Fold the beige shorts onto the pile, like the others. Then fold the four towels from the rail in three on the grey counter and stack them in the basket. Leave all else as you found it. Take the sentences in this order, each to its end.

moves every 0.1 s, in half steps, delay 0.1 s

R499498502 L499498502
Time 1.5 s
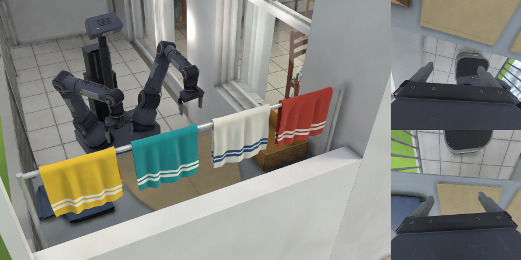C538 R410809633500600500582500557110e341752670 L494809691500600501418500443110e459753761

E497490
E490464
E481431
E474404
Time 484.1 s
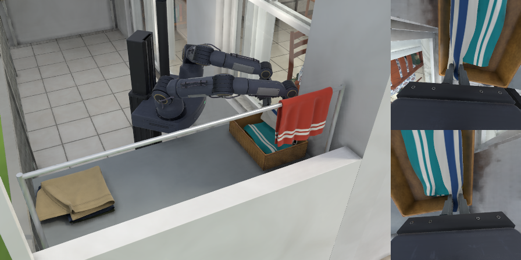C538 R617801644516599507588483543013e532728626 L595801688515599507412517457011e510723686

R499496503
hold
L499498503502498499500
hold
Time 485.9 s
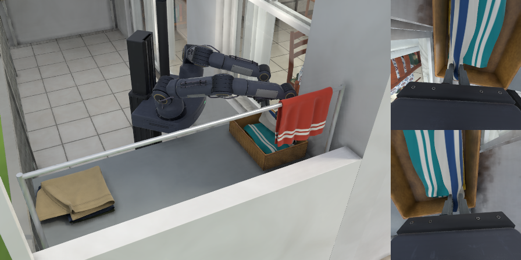C538 R614805643515599507588484544013e531728624 L593805687515599507411516456011e509724685

R483520494499500503500 L484520496499500503500e496514493
R480520493 L480520493
R479518491498498501500 L480520493499498503500
R479520491497498502500 L477520493
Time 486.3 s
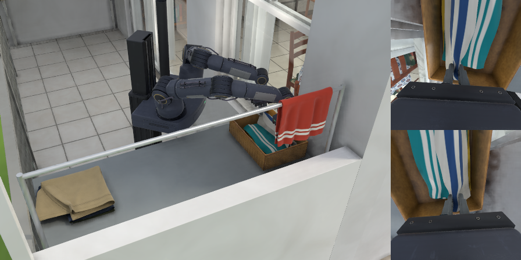C538 R611810641513599507588485544013e529728622 L589810686513599506411514456011e507727684

R477520493498500504500 L477520493498500504500
R476520491 L476520491
R476518491499500503500 L476520491498500504500
R473520490498500504500 L474520492498500504500
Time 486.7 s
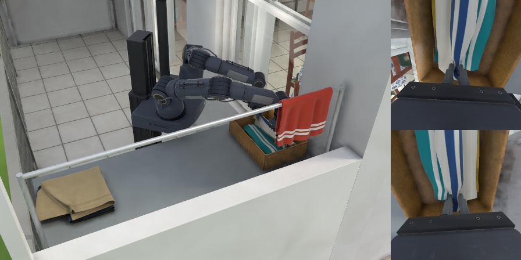C538 R606815639511599506589488544013e528729619 L584815683511599505411512456011e505728684

R473518490496500505500 L474518492498500504500e493510495
R471516489497498506500 L471518489499500505500e490510494
R470514488497498506500 L467516487497500506500e492504498
R469514486497500506500 L467514487495498507500e493502500
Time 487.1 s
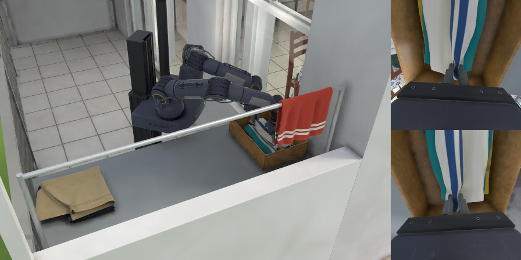C538 R600819636507600503589492545013e526728617 L578819680507600503410508456011e502729683

R472514488497500506500 L471514489497498506500
R476514491497500506500 L477514493497500506500
R484518496497500506500 L485518495497500506500
R493518500497500506500 L493518500497500506500
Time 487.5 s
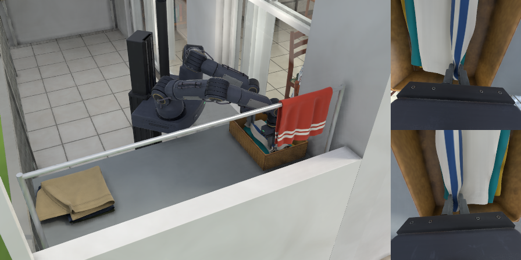C538 R595823634503600502589497545013e525729616 L573823678502600501411503455011e501729683

R502518503 L502518503
R507516505497500502500 L508516507499500503500
R512512509 L512514509
R513506511 L513508511
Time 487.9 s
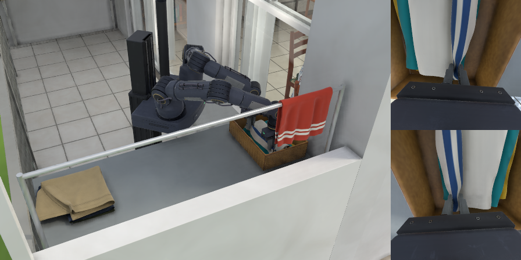C538 R597826634500600500589500545013e528732618 L575826678500600500410500456011e505731682

R508502507
R502500503500500500500 L503500505
hold
hold
R501498502500500500507 L499500503500500500509
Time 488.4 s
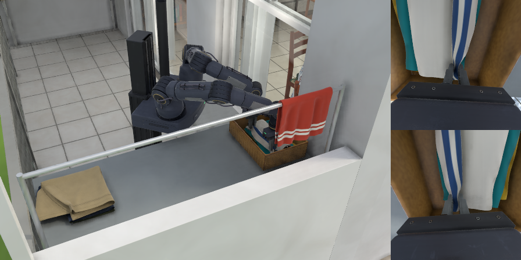C538 R598827635500600500589500545013e529733619 L576827679500600500410500456011e507731683

R501498502500502500515 L499500503498500501515
R501498502500502500510 L499500503498500501512
R499498503500500500525 L499500503500500500519
R500498504 L499500503
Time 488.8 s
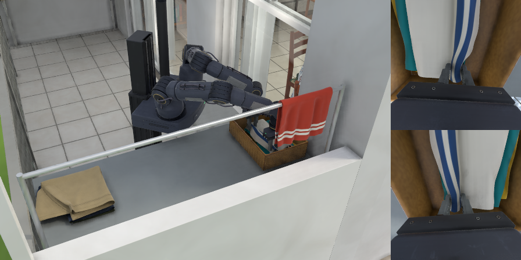C538 R598827635500600500590500544028e529733619 L576827679500600500410500456026e507731683

R499498503500500500523 L499500503500500500524
R499500503
R499500503498500501532 L501500502500500500512
hold
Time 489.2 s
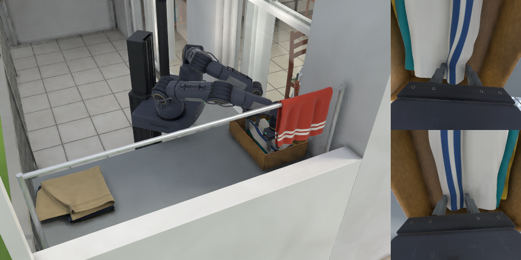C538 R598827635500600500590500544057e530734619 L576827679500600500410500456060e507731683

R500498504500500500500
hold
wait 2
R499498503500500500504 L500498504500500500504
R502498503500500500510 L503498505500500500510
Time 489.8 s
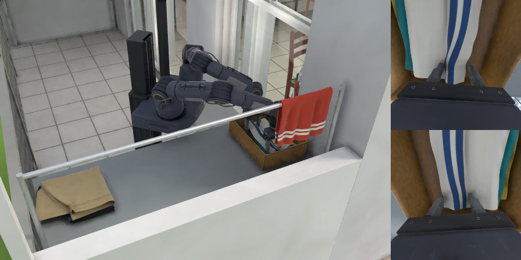C538 R598827635500600500590500544060e530734619 L576827679500600500410500456060e508731683

R505498504 L505498504
R506498506499500498512 L505498504499500498515
R504498507 L505498504
R503498505500500500504 L503498505500500500505e503506498
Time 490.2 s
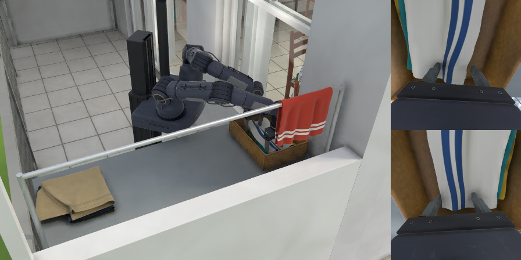C538 R600827636500600500590500544076e530734620 L578827680500600500410500456075e508731683

R502498503 L504498507e505508497
R502498503 L503498505
hold
hold
